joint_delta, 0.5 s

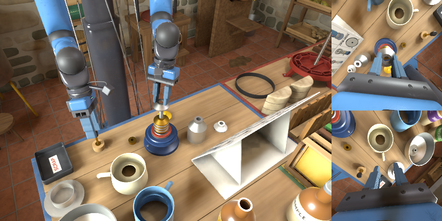R joints 6 -7 118 0 -91 114, 455 -253 222, 34 -3 -94, 82 -48 31, 39. L joints -27 6 107 6 -100 154, 452 -3 236, 14 -20 -97, -82 -58 0, 29. Torso joints 815. Base. Camera 987 -316 776, -61 38 -69, 52 85 1

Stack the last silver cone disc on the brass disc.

L500482438499579491471 B500500500
